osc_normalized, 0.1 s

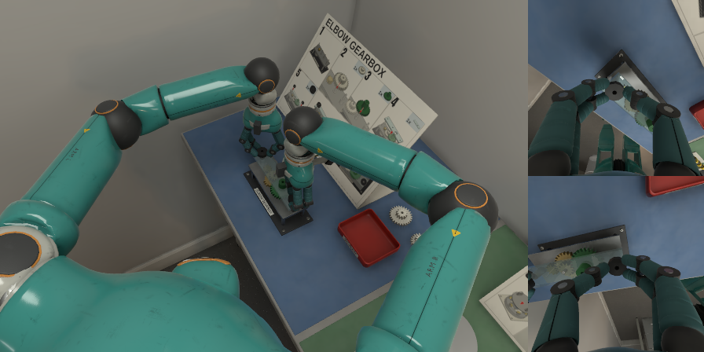R 465 -30 105, -1 2 -100, -76 -65 -1, 17, tips 0 -18 144, 12 16 145, -12 17 146. L 566 87 104, -1 0 -100, 6 -100 0, 18, tips 0 18 145, 12 -17 146, -12 -17 146. Base. Camera -32 -160 895, 54 22 -81, 37 -93 -1

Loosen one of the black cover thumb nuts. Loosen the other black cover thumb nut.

[0.000, 0.000, 0.000, 0.001, -0.004, 0.315, 0.97, 0.000, 0.000, 0.000, 0.000, 0.000, 0.000, 0.000, 0.000, 0.000, 0.002, 0.001, -0.006, 0.002, -0.002, 0.322, 0.97, 0.000, -0.017, -0.005, 0.000, 0.011, -0.005, 0.000, 0.006, 0.001, 0.000, 0.000, 0.000]
